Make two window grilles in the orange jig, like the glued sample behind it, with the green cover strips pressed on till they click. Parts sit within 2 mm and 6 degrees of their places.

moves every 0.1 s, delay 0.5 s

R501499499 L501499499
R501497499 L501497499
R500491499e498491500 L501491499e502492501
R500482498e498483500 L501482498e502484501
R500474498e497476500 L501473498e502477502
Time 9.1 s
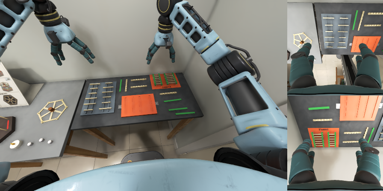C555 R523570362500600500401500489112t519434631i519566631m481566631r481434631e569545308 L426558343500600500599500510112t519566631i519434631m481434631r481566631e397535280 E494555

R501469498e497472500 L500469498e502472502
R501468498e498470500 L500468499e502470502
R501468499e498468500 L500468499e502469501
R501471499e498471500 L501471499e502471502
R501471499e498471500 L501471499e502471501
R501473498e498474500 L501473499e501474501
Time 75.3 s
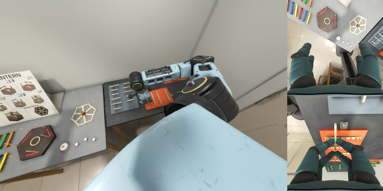C557 R511634334529595509473499596000t519493632i519509632m481506631r481493631e566568334 L370557269500600500569500573112t519566631i519434631m481434631r481566631e389534201 E453557

R533515504
R518513502
R507509500
R502506499
hold
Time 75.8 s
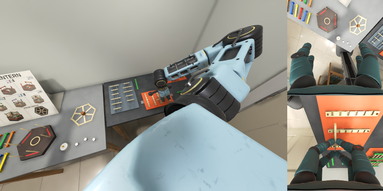C557 R540636339530595509473500596000t519493632i519509632m481506631r481493631e583539328 L370557269500600500569500573112t519566631i519434631m481434631r481566631e389534202 E453557

R500502499
hold
hold
hold
hold
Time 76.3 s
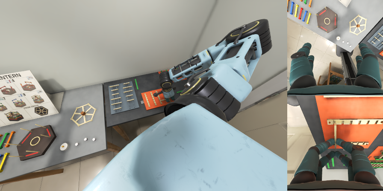C557 R546640339530595508473500596000t519493632i519509632m481506631r481493631e584535326 L370557269500600500569500573112t519566631i519434631m481434631r481566631e389534202 E453557

R501501498
R501502497
R501504497
R500504498
R500504499
R500504500
R501503499
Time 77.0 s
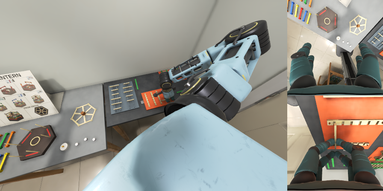C557 R546641339530595508473500596000t519493632i519509632m481506631r481493631e584536327 L370557269500600500569500573112t519566631i519434631m481434631r481566631e389534202 E453557

R501503499
hold
hold
hold
hold
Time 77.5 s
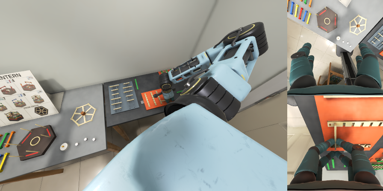C557 R546642339530595508473500596000t519493632i519509632m481506631r481493631e584537327 L370557269500600500569500573112t519566631i519434631m481434631r481566631e389534202 E453557

hold
hold
R499499498
hold
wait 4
R501500499t500505498i500492497m500495498r500505498
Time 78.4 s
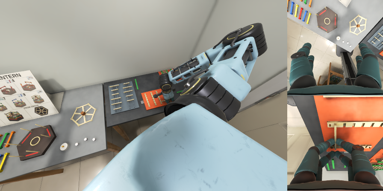C557 R546643339530595508473500596000t519493632i519509632m481506631r481493631e584538327 L370557269500600500569500573112t519566631i519434631m481434631r481566631e389534202 E453557

Rt500502499i500497499m500498499r500502499
Rt500499500i500501500m500501500r500499500
Rt500497500i500503500m500503500r500497500
Rt500496500i500504500m500504500r500497500
Rm500503500r500498500
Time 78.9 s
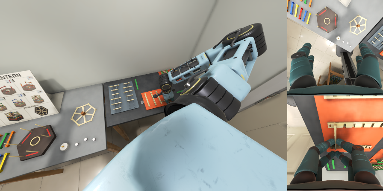C557 R546643339530595508473500596000t519493632i519509632m481506631r481493631e584538327 L370557269500600500569500573112t519566631i519434631m481434631r481566631e389534202 E453557

hold
hold
R500499499
R499492499
R497482499
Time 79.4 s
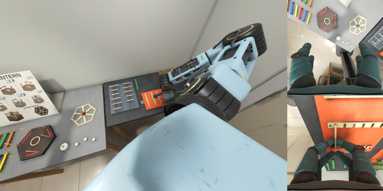C557 R546643339530595508473500596006t519490632i519512632m481509631r481491631e584538327 L370557269500600500569500573112t519566631i519434631m481434631r481566631e389534202 E453557

R483474499i500499500
R466471500t500500499i500498499m500501500
R444477500r500499500
R427485500
R417493499e460581523
R413497499e445584521
R412498498
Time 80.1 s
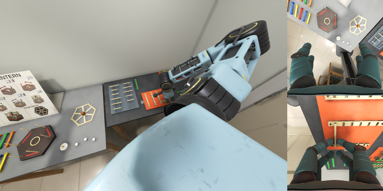C557 R545639339530595509473500596008t519489632i519513632m481510631r481490631e584536326 L370557269500600500569500573112t519566631i519434631m481434631r481566631e389534202 E453557

R412497497
R417499497
R423502498
R441509499
R460516499
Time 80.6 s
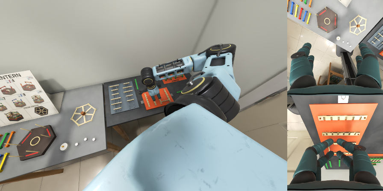C557 R519634339530595508473500596007t519489631i519512631m481511631r481489631e575558333 L370557269500600500569500573112t519566631i519434631m481434631r481566631e389534202 E453557

R479516499
R491511499
hold
hold
hold
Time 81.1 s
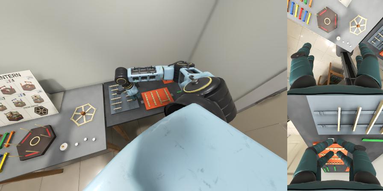C557 R488634339531595508473501596007t519489631i519511631m481511631r481489631e547578336 L370557269500600500569500573112t519566631i519434631m481434631r481566631e390534202 E453557

hold
hold
hold
hold
hold
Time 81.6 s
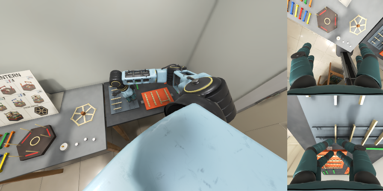C557 R482638339530595508473500596007t519489631i519511631m481511631r481489631e542581335 L370557269500600500569500573112t519566631i519434631m481434631r481566631e389534201 E453557

R501505500t500497500i500503500m500503500r500497500
R500510501
R500512501t500498500i500502500
R500510500
R500506500
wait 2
R501500499
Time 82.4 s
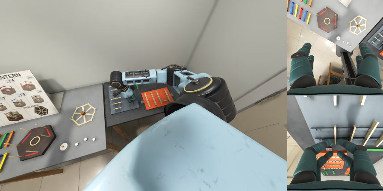C557 R482640340530595508473500596011t519486631i519514631m481513631r481487631e542581335 L370557269500600500569500573112t519566631i519434631m481434631r481566631e389534202 E453557

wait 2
Rt500505500i500495500m500495500r500505500
hold
R500500499m500495500
Rt500505500i500495500m500495500r500505500
Rt500505500i500495500m500495500r500505500
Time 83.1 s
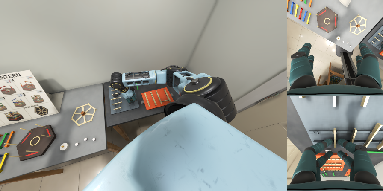C557 R482642340530595508473500596012t519486631i519514631m481514631r481486631e542582334 L370557269500600500569500573112t519566631i519434631m481434631r481566631e389534201 E453557

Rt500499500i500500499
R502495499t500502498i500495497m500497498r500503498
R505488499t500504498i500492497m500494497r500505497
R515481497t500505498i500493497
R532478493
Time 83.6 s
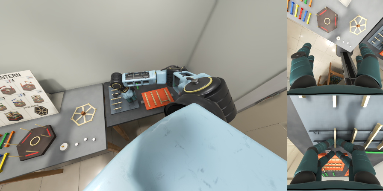C557 R482642340530595508473500596001t519492631i519509631m481508631r481492631e542582334 L370557269500600500569500573112t519566631i519434631m481434631r481566631e389534201 E453557

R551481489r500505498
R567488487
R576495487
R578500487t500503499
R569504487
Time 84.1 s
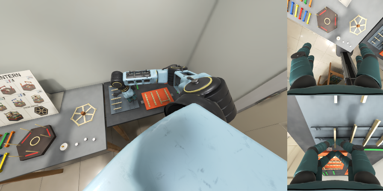C557 R484639339530595509473500596000t519492631i519508631m481506631r481493630e543581334 L370557269500600500569500573112t519566631i519434631m481434631r481566631e390534201 E453557

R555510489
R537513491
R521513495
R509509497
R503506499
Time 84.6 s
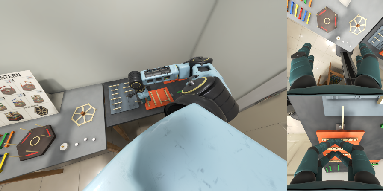C557 R509635335529595509473499596000t519494630i519506630m481506631r481493630e565570334 L370557269500600500569500573112t519566631i519434631m481434631r481566631e389534202 E453557

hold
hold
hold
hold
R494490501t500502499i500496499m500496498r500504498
